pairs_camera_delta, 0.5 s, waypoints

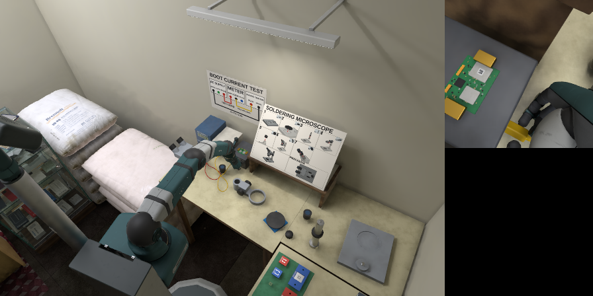R 58 87 1723, -23 6 97, 62 77 11, 12, tips 17 27 106, 17 66 108, 7 43 72. Base. Camera 2156, -9 -69 -72

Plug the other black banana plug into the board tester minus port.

position x=+3 y=-2 z=-8 rotation rx=+0.0 ry=+0.3 rz=+0.4 grip=-1 thumb thumb_x=+0 thumb_y=+1 thumb_z=+0 index index_x=+0 index_y=+0 index_z=+0 middle middle_x=-1 middle_y=+1 middle_z=+3 | base forward=+0 left=+0 turn_left=+0.0
